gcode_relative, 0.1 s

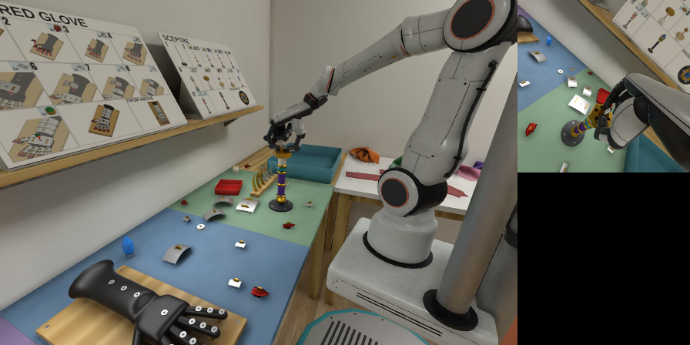R 487 -94 1010, 5 2 -100, 93 36 5, 6, tips 25 48 154, 25 88 156, 9 61 94, -14 58 84, -30 58 76. Base. Camera 39 668 1281, 55 -75 -37, -81 -59 0

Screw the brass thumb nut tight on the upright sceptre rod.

G91 G1 X-0.3 Y0.3 Z0.0 A0.0 B0.1 C-5.1 S0.0
M100 (little) -0.5 0.7 -1.9
